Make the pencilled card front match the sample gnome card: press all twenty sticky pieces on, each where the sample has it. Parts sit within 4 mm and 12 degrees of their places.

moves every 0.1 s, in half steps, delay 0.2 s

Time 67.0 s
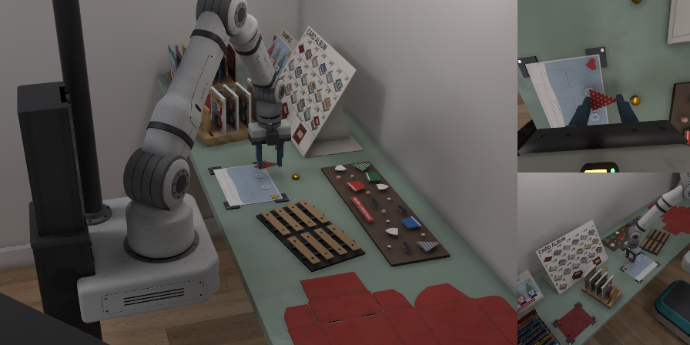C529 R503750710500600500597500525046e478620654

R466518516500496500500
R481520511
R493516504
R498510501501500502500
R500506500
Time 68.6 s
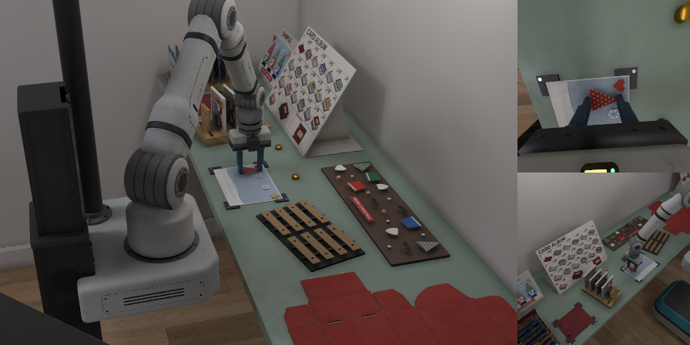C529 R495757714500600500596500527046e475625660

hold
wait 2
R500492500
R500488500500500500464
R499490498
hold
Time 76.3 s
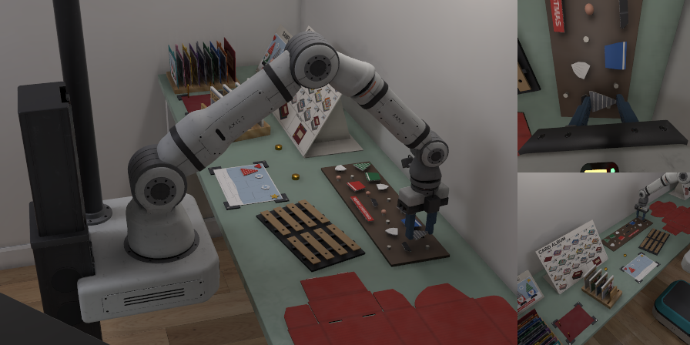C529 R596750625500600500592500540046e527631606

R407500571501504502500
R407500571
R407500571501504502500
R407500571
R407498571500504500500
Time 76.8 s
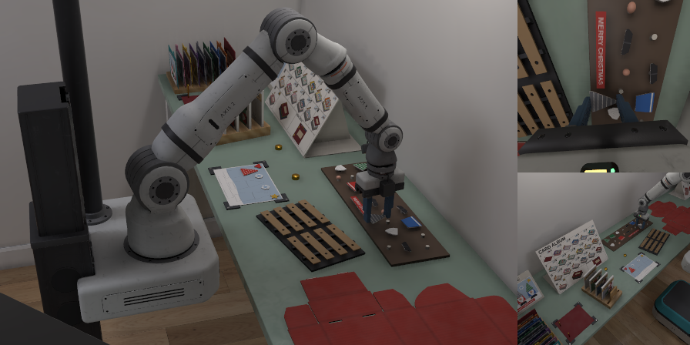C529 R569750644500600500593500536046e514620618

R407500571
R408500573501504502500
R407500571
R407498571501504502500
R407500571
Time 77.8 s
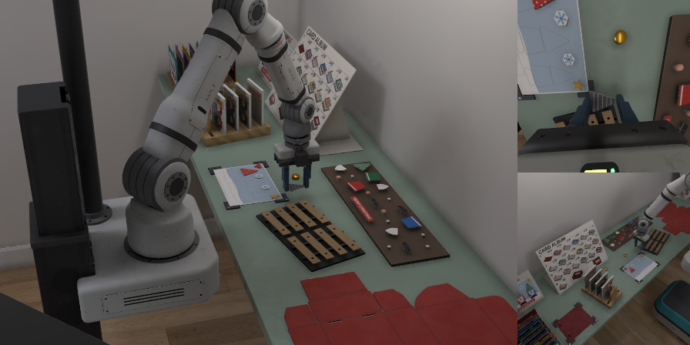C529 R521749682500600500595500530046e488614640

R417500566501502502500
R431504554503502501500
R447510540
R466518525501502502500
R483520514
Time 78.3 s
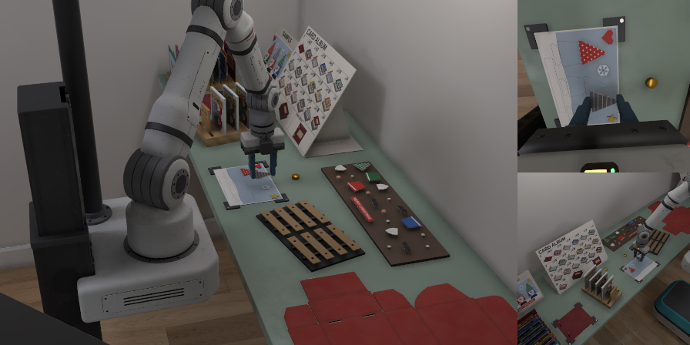C529 R501751697501600500596499528046e477615649

R494516506
R498510501
hold
R502502499
hold
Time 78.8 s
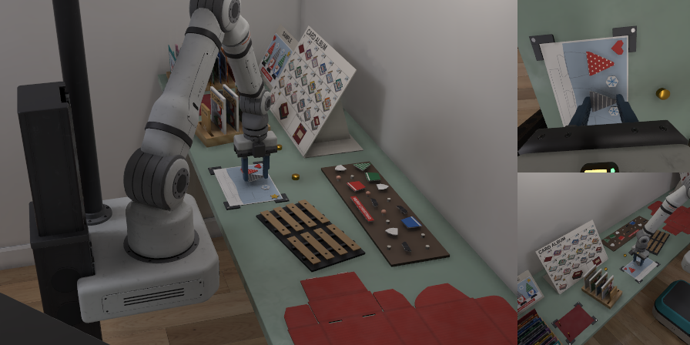C529 R498754699500600500596500527046e477618652

R500500500
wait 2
R500506500500498500500
R502512499
R502514499
R500510500
R500508500
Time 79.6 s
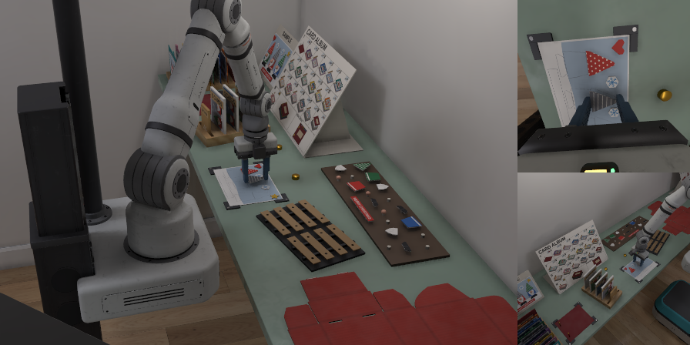C529 R499756699500600500596500528046e478619653

R500506500500500500504
hold
hold
hold
hold
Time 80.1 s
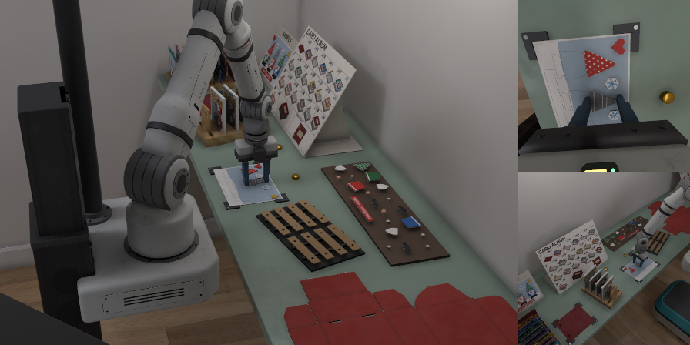C529 R499757699500600500596500528050e478620653

hold
R500492500
R499488498500500500464
R499490498
R500496500
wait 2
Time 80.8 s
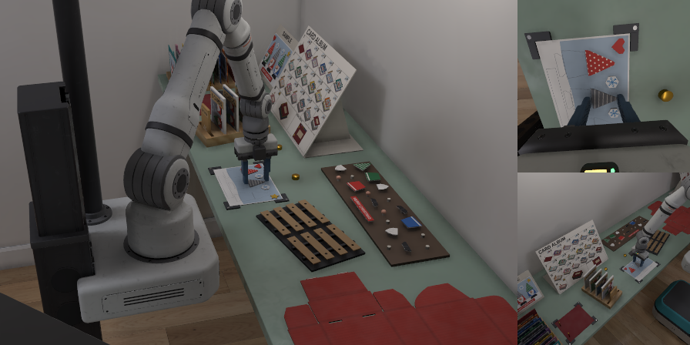C529 R499756699500600500596500528040e478619652

hold
hold
hold
hold
R500506500
R500512500
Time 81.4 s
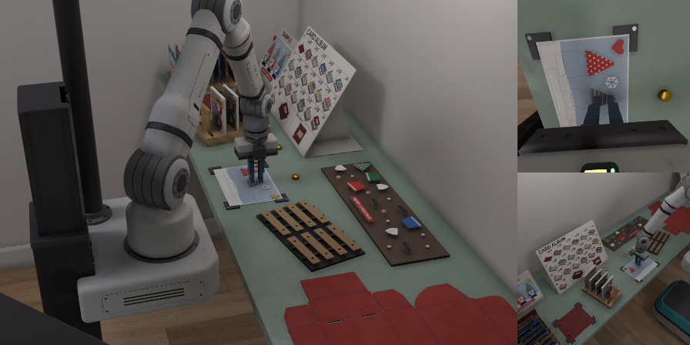C529 R499756699500600500596500528014e478619652

R500512500
R500508500
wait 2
R500498500
R503486501500500500540
R515466503500498500540
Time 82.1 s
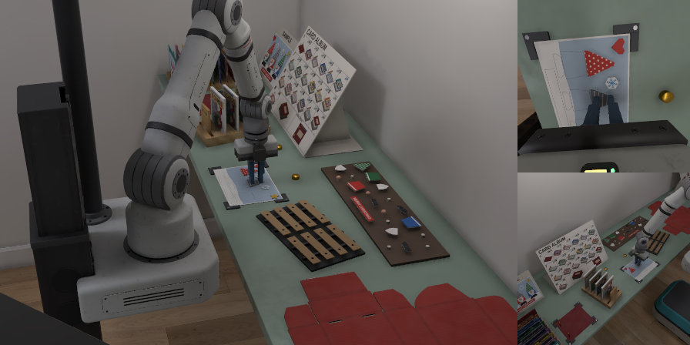C529 R499757699500600500596500528014e478619653

R533450507500496500540
R559454516500492500539
R580470522500490500500
R596486525499488498500
R604496528499486498500
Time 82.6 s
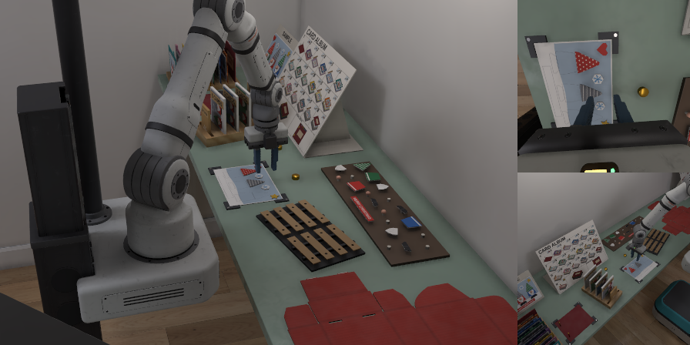C529 R510747702499600500594501533045e482617649

R608498530500486500500
R609500529500488500500
R608500527501488497500
R607500528501486497500
R607498528502486499500
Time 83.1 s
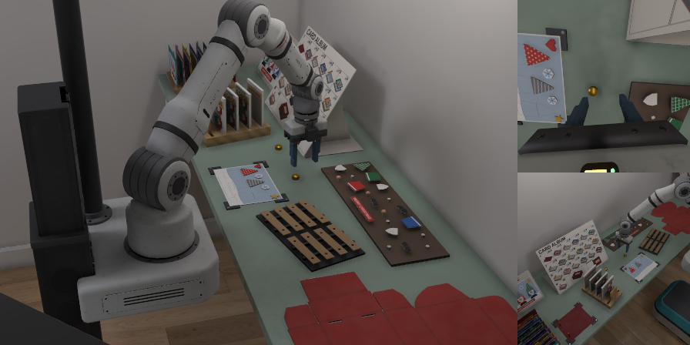C529 R538747710500600500590501544057e496629652

R608500527500486500500
R606500527500488500500
R597500527501488497500
R580502522501490497500
R561504517501492497500
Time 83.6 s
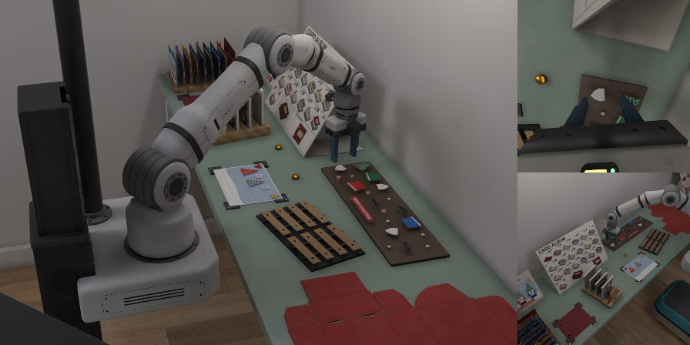C529 R563747716499600500584501554057e507643654

R538508511
R519508506500498500500
R506506503
R503504501
R500502500
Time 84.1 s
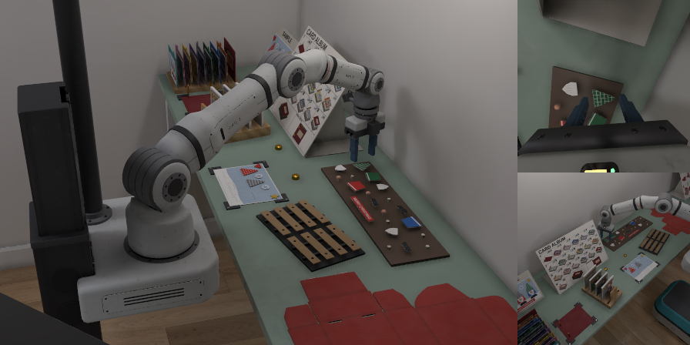C529 R575749720500600499581501558057e514659656

hold
hold
R499512498
R500522496
R500528496
R501524497
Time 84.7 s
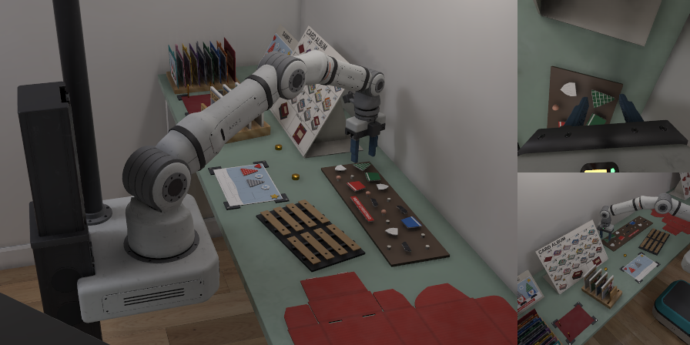C529 R575751719500600500581500558057e515660657

R500516500
R500508500
hold
hold
R500500500500498500488
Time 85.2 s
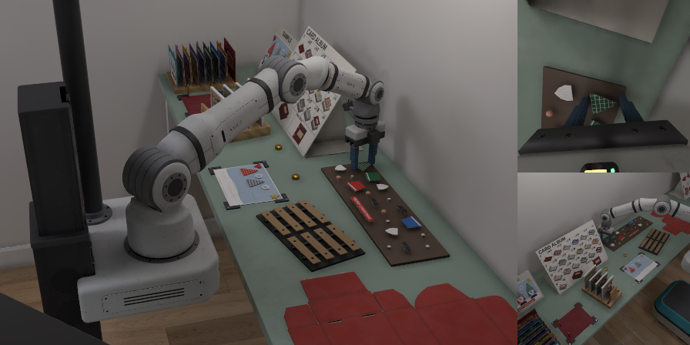C529 R575755719500600500581500558057e515662657

hold
hold
hold
hold
hold
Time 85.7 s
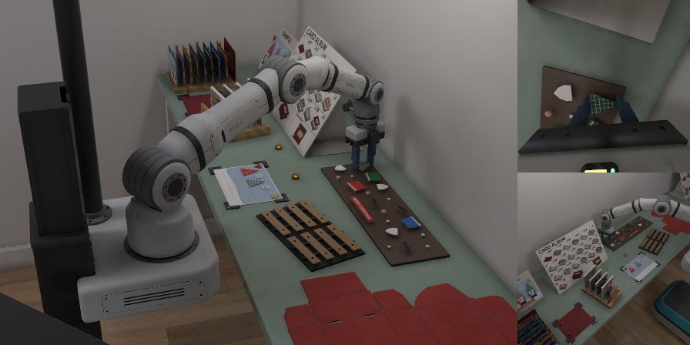C529 R575755719500600500581500559046e515662657

R500484500
R497472499
R485472493502502499500
R466482484500506500500
R443488474500508500500
R424492464500510500500
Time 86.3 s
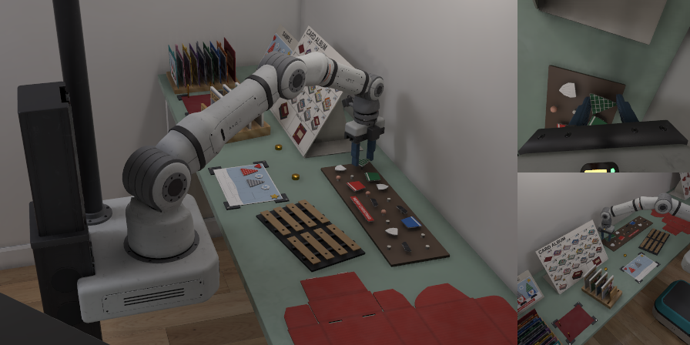C529 R573751718500600500582500558046e513654656

R408496457500512500500
R401498452500514500500
R398500451498514501500
R396498452499514503500
R396500452501514502500
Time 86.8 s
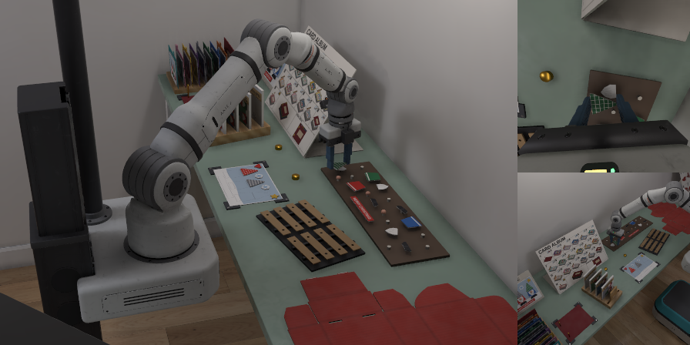C529 R551750707501600500587499549046e501632651

R396500452500514500500
R396500452498514501500
R398500451499514503500
R401500452499514503500
R407500455498512501500
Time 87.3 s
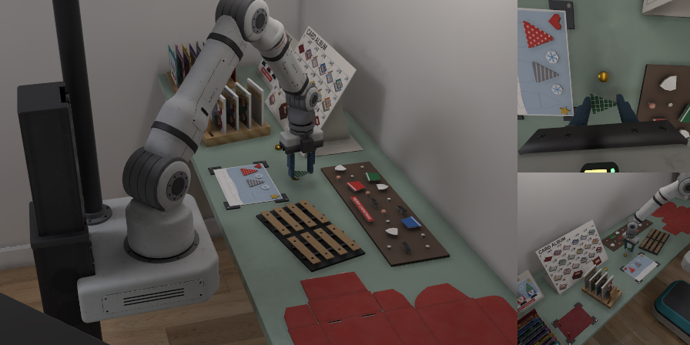C529 R524750695501600500593499537046e488618645

R422506465500510500500
R442512473500508500500
R465516482
R481518490499502503500
R492516498
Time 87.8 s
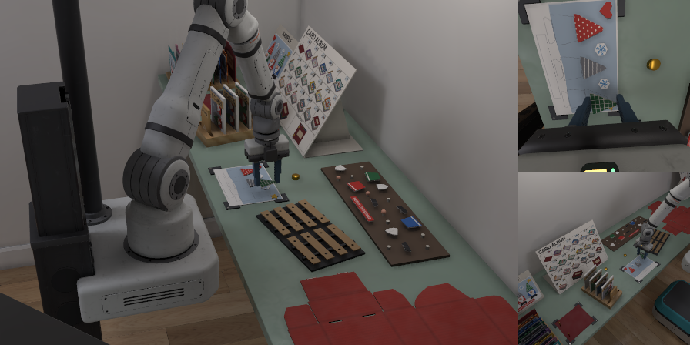C529 R504751685501600500596499528046e480612643

R497510499
R500504500
R500502500
hold
hold
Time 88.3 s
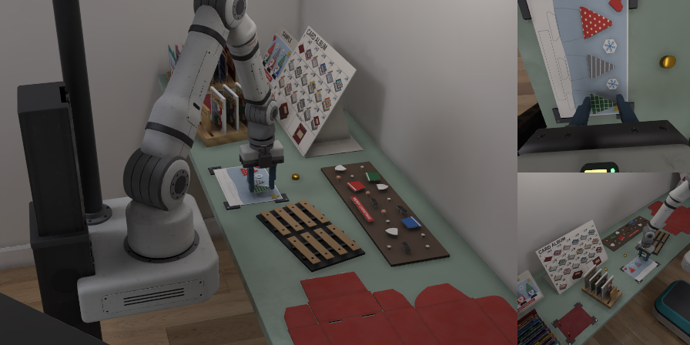C529 R503754684500600500596500527046e480614645

hold
R502506499
R502512499
R501514497
R500512500
R500508500
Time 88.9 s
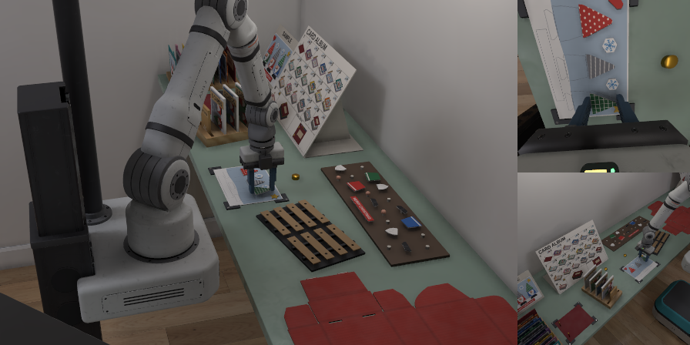C529 R503756684500600500596500527046e481615646

R500504500500500500504
hold
hold
hold
hold
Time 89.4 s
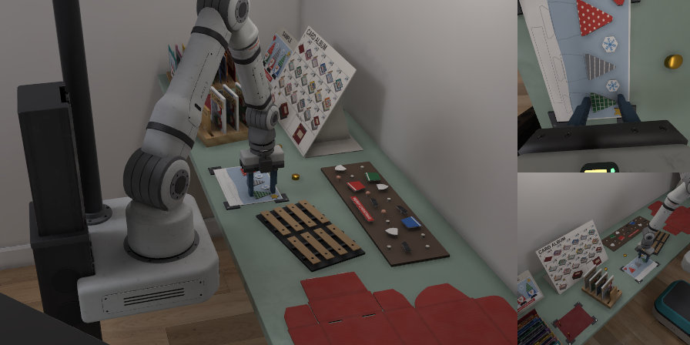C529 R503757684500600500596500527050e482616647

hold
R500492500
R500488500500500500464
R500490500
hold
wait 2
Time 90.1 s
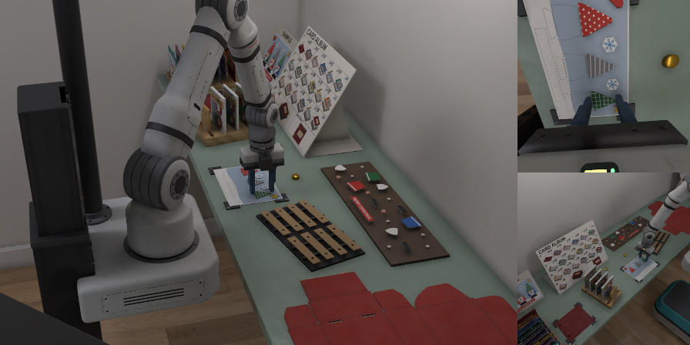C529 R503756684500600500596500527039e481615646

hold
hold
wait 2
R500506500
R500512500
R500512500
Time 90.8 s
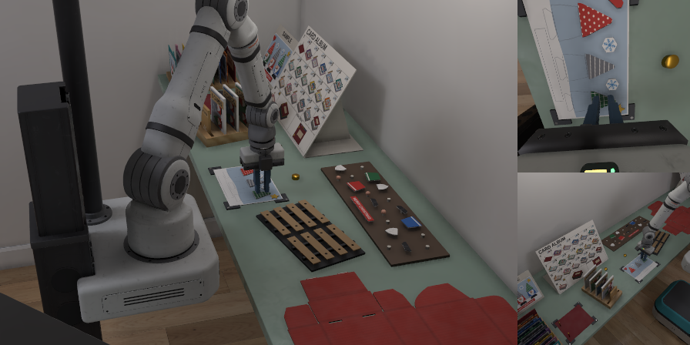C529 R503756684500600500596500527014e481615646

R500508500
hold
hold
R500498500
R502484499500500500512
R515464494
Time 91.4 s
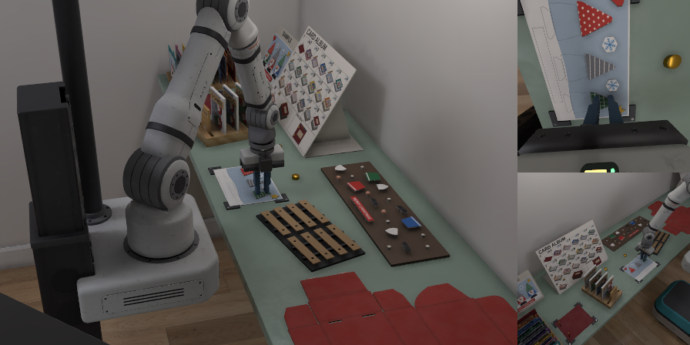C529 R503757684500600500596500527014e481615646

R534450486
R558456477
R579470470
R596486463
R605494459499500498500
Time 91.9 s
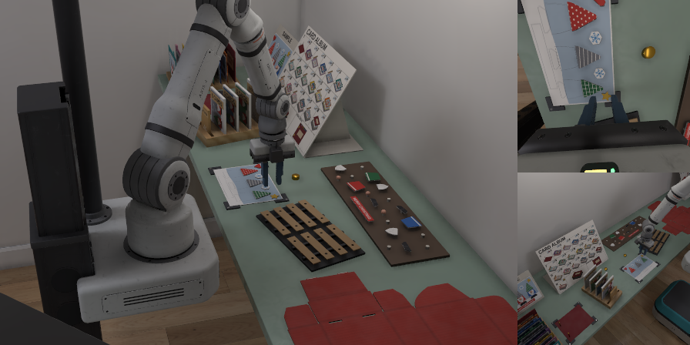C529 R512748681500600500596500527026e482611640

R607498458
R608500459
R608500459
R608500459
R603500460
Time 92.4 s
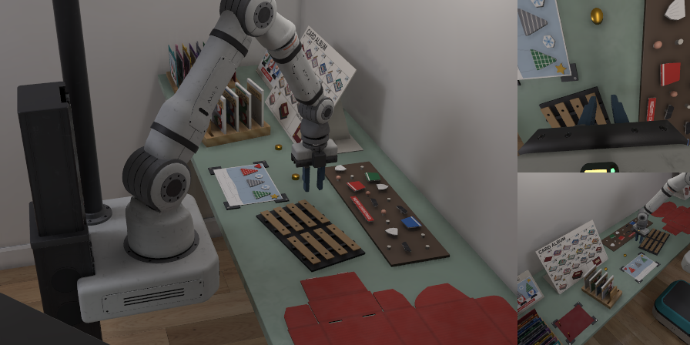C529 R542747669499600500596501527026e498614631

R595500462
R579502470
R562504475
R538506486
R521508493
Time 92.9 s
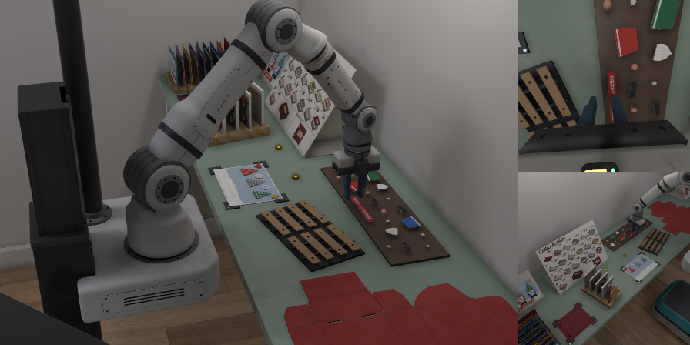C529 R565747661499600500596501527026e510621626

hold
R502504499
R500502500
hold
hold
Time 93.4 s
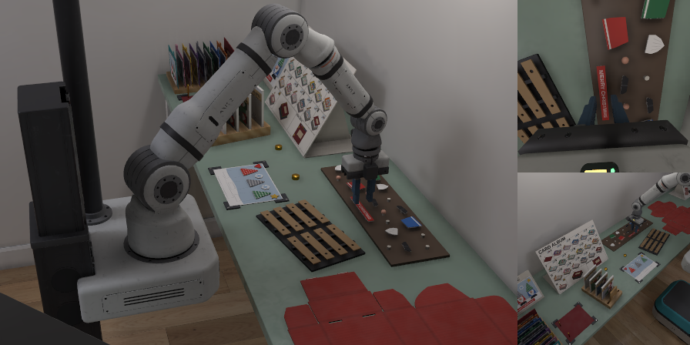C529 R567749660500600500596500527026e512623626

hold
R499510498
R498522496
R498528496
R497524499
R498516501
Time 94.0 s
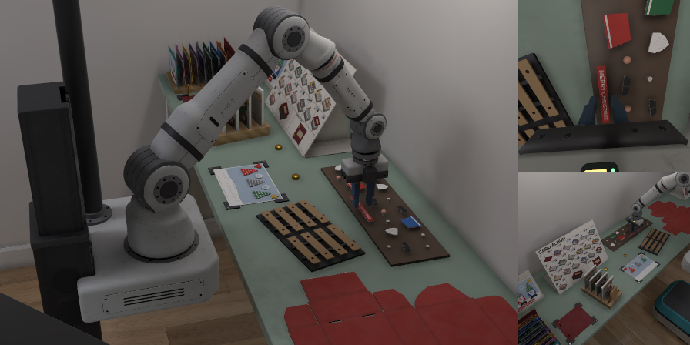C529 R567752659500600500596500527026e513624627

R500510500
hold
R500500500
R500498500500500500487
hold
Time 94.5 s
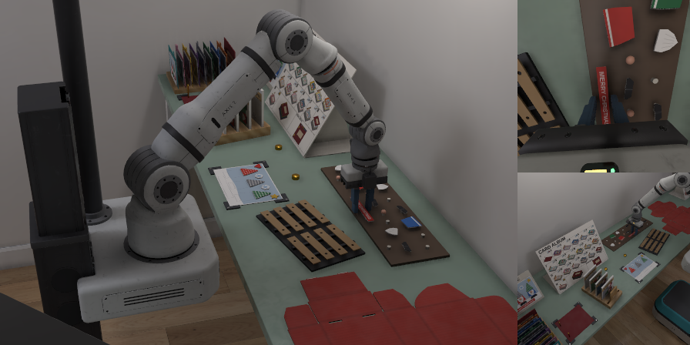C529 R567755659500600500596500527026e515626628

hold
hold
hold
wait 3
R500486500
R496474502
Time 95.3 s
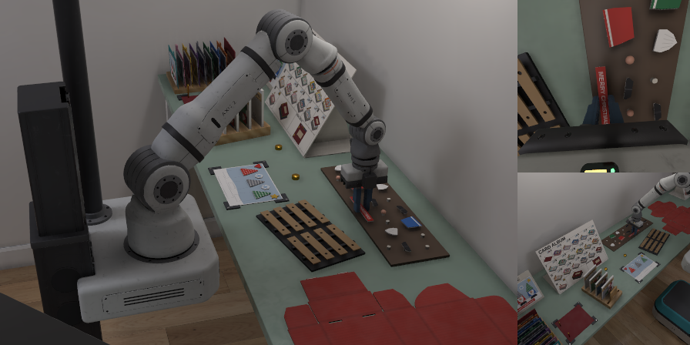C529 R567755659500600500596500527015e514626628

R481474508
R460482515
R432490526
R411492533
R399496540
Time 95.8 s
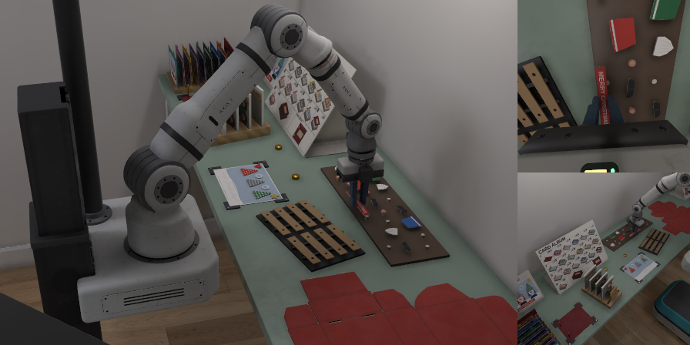C529 R562750661500600500596500527015e508620628

R394498540
R392500541
R392500541
R392500541
R393500542
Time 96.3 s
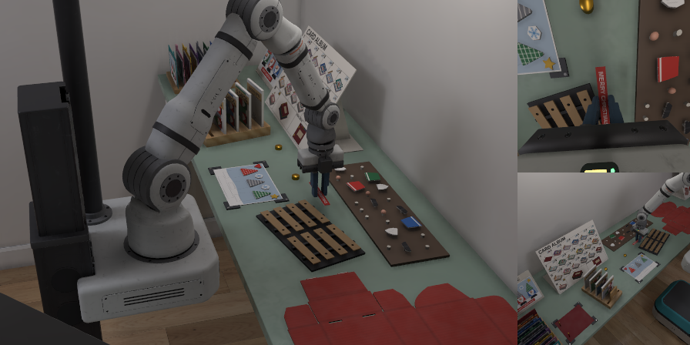C529 R538749670500600500596500527015e497615633

R392500541501500502500
R392500541
R394500540
R394500540
R394500540
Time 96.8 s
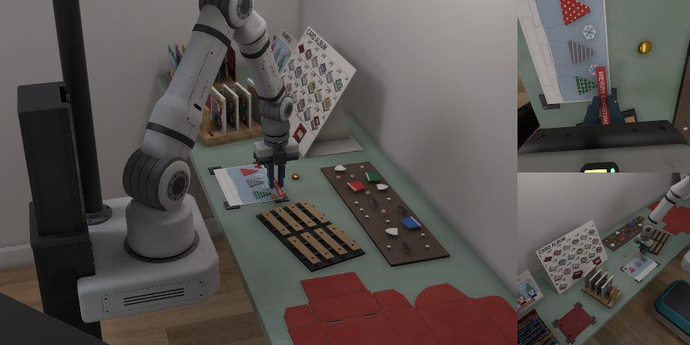C529 R507749682501600500596500527015e479611641

R399500540
R414506534
R432512526
R459518516
R478520510
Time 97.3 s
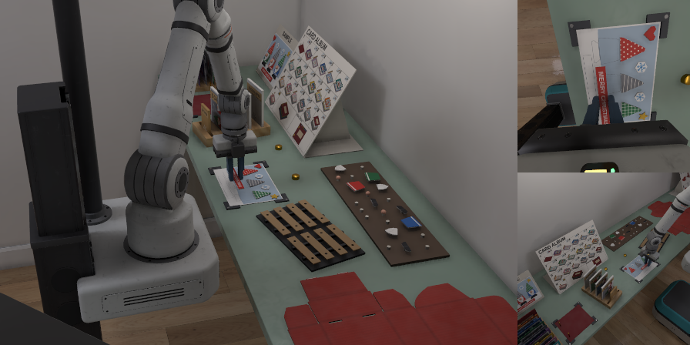C529 R481750691501600500596499527015e466611648

R493516504
R498508501501500502500
R500504500
hold
hold
